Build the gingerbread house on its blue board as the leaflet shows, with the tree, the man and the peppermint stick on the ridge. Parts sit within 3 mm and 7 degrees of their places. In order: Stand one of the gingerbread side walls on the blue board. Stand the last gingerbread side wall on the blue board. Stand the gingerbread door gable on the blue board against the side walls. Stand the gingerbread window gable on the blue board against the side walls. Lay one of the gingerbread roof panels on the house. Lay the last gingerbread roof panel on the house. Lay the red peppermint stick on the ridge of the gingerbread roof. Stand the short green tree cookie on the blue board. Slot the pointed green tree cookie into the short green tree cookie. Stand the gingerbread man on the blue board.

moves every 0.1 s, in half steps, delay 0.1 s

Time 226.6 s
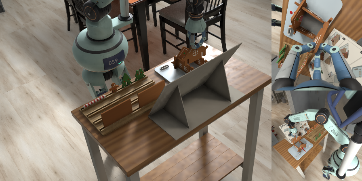C538 R552722610496600504555505417002t500489646i504506645m494506644e483635653

Ri477482479
hold
hold
hold
R500510500499500502500
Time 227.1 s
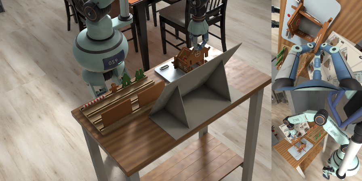C538 R554725611497600504555505417002t500489646i505506645m494506644e486637653

R499520502497500505500
R499524502
R500524500
R500524500
R500522500
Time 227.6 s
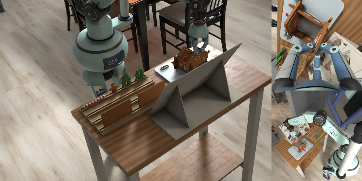C538 R554730611495600503555505417002t500489646i505506645m494506644e487639653

R500514500
hold
hold
hold
R500504500
R501510502498500501500
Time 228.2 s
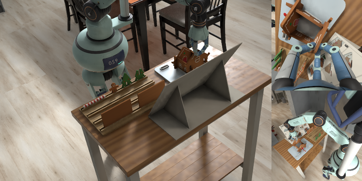C538 R554733611495600503555505417002t500489646i505506645m494506644e488640652

R501512502
R500510500
R502512499
R502516499
R500522500
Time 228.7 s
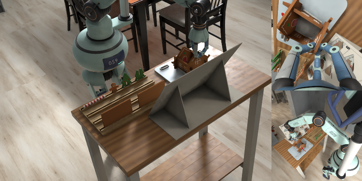C538 R554736611494600502555505417002t500489646i505506645m494506644e489641652

R500524500
R501524498t500523485i476483478
R501522498
R502512499
hold
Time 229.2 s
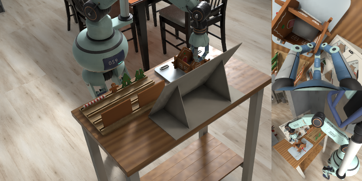C538 R554742611495600502555505417002t500489646i504506645m494506644e490643651

hold
R500504500t500518490i481486485m517488487
Rt500506497i493495496m506496496
Rt500499500i501500500m499500500
Rt500497500i503501500m497502500
Rt500496500i504502500m496502500
Rt500488499i513506500m490505501
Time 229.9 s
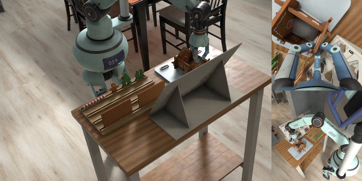C538 R554742611495600502555505417008t500486647i507508646m492508644e490643651

Ri514505501m490504502
R498498501t500493500i510503501m491503502
Rt500499501
R501486502i502500500
R501466502
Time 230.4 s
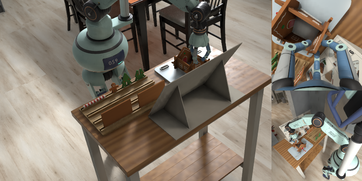C538 R554742611494600502555505417031t500476647i520512647m481512646e490643651

R494442495
R485424486
R462432465
R436458446499500498500
R418482435
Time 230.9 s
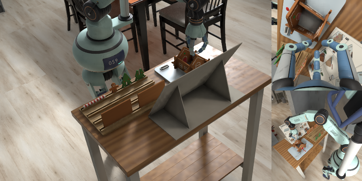C538 R548726606495600502555504417032t500476647i521512646m480512646e485637652

R412494430499498498500
R415500432
R413502432498498499500
R415502433
R419502430499498498500
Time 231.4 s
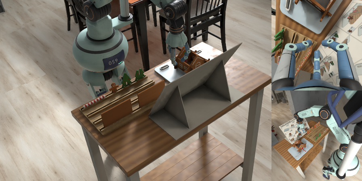C538 R525725587498600501556502417032t500476647i521512646m480512646e472632647

R419506426499498498500
R420510428
R420510436498500499500
R422506442498498499500
R439514456498498499500
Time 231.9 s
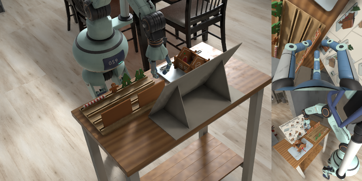C538 R503727568500600500557500418032t500476647i521512646m480512646e464633639

R464528469
R482528482
hold
hold
hold
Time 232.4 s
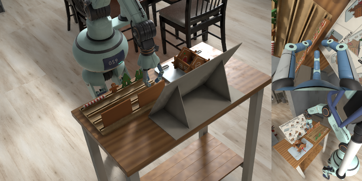C538 R496732562500600500558500419032t500476647i521512646m480512646e460635634

hold
R501520498
R501538498
R499546498
R499542498
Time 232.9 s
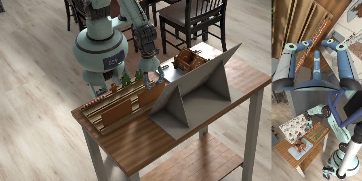C538 R496737562500600500558500419032t500476647i521512646m480512646e461637633

R500536500
R500530500
R500516500500500500500
hold
hold
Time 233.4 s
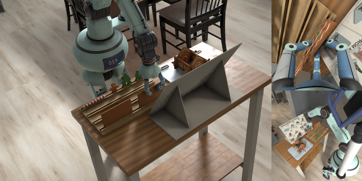C538 R496744562500600500558500419032t500476647i521512646m480512646e462640630

Rt500506499i496498500m503497500
hold
Rt500505500i496498500m504498500
Rt500504500i496497500m504498500
Rt500504500i496497500m504498500
Rt500505500i496497500m504498500
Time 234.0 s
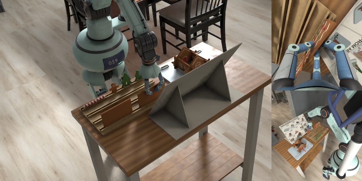C538 R496744562500600500558500419019t500484646i516509647m484509646e462640630

Rt500504500i496498500m504498500
Rt500504500i495498500m504498500
R500498500t500499500i495497500m504497500
R500480500i495496500m499500500
R500462506502498501500i494496499
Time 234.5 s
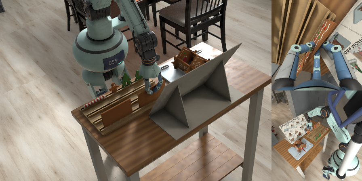C538 R496744562500600500558500419011t500486647i510507648m489507647e462640630

R499460532506490505500i494496499
R499470561509478508500t500510496i489493493m512493494
R500482584512470511500t500519490i481488485m522487486
R500492592515468514500t500525485i476484477m527484479
R503498593515468514500i477484479
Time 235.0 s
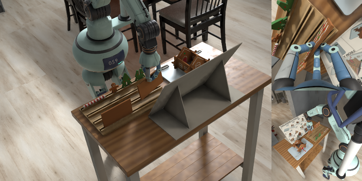C538 R495736576493600506571509430002t500487646i504504646m493505645e462633638

R505498588515468514500t500523486i476484478m524485480
R513498580513466517500m524485481
R521498571511466517500
R528496560510468518500
R533496555510466518500
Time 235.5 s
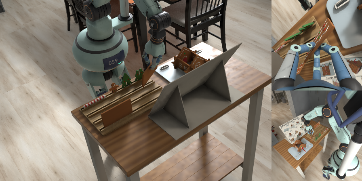C538 R498735598475596512586527457002t500487646i504504645m494505644e466628646

R539496547508468519500
R541494540508468519500
R546492534506466519500
R549492531504468520500
R554494528504468520500
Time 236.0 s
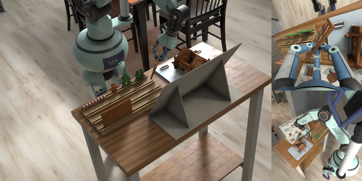C538 R509733609456589507588545486002t500487646i504504645m494505644e476632651

R557496523501468518500
R558496520499466519500
R556496521499466519500
R556498521497466520500
R556500519496466520500
